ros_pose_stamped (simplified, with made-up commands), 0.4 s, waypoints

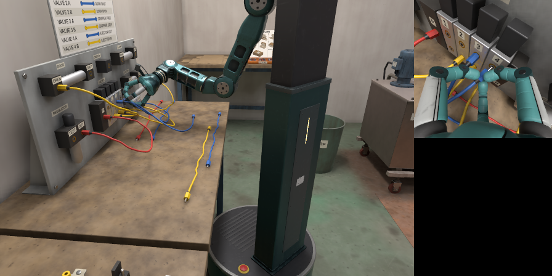R 403 424 948, 26 83 -50, 88 -42 -23, 11, tips 0 -16 136, 9 5 133, -14 8 135. Base. Camera -690 864 1290, 71 -56 -42, -62 -78 -2
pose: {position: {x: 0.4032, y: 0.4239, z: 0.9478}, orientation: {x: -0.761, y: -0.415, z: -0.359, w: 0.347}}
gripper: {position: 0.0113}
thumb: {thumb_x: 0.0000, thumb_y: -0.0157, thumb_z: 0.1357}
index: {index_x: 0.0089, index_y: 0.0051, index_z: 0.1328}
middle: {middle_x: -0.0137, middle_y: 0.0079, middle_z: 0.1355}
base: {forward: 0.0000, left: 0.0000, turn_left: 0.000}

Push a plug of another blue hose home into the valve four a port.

pose: {position: {x: 0.4049, y: 0.4257, z: 0.9476}, orientation: {x: -0.761, y: -0.415, z: -0.358, w: 0.346}}
gripper: {position: 0.0000}
thumb: {thumb_x: 0.0000, thumb_y: -0.0117, thumb_z: 0.1327}
index: {index_x: 0.0079, index_y: 0.0071, index_z: 0.1338}
middle: {middle_x: -0.0047, middle_y: 0.0039, middle_z: 0.1275}
